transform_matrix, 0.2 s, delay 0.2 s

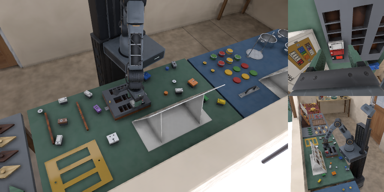R 349 -199 91, 0 0 -100, -99 16 0, 64. Base. Camera 837 -615 919, -45 44 -78, 65 76 6
matrix: -0.161 -0.987 -0.003 0.349 -0.987 0.161 0.001 -0.199 0.000 0.003 -1.000 0.091; gripper: 0.064
base: 0.000 0.000 0.000

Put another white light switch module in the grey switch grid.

matrix: 0.187 -0.982 -0.003 0.376 -0.982 -0.187 -0.002 -0.109 0.002 0.003 -1.000 0.094
